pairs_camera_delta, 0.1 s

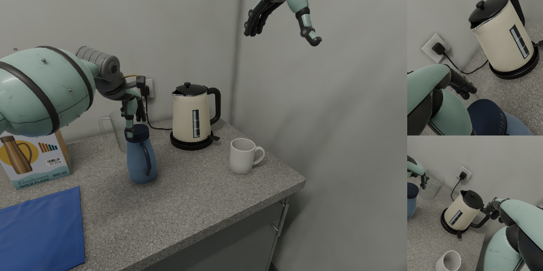R 142 -181 423, 0 86 51, -49 -45 75, 96, tips 15 -36 106, 21 130 107, 4 130 108, -13 130 104. L -193 -28 615, -1 86 51, -3 51 -86, 89, tips 15 4 125, 23 -101 126, 7 -99 125, -10 -40 66. Camera 1385, 1 -86 -51

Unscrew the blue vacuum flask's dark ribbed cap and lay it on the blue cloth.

R: position x=+0 y=+0 z=+0 thumb thumb_x=+0 thumb_y=+0 thumb_z=+1 index index_x=+0 index_y=+1 index_z=+1 middle middle_x=+0 middle_y=+0 middle_z=+0 ring ring_x=+0 ring_y=+0 ring_z=+0 | L: position x=+0 y=+10 z=+6 rotation rx=+0.1 ry=-0.1 rz=+0.0 grip=-1 thumb thumb_x=+0 thumb_y=+0 thumb_z=-1 index index_x=+0 index_y=+2 index_z=+0 middle middle_x=+0 middle_y=+1 middle_z=+0 ring ring_x=+0 ring_y=+0 ring_z=+0
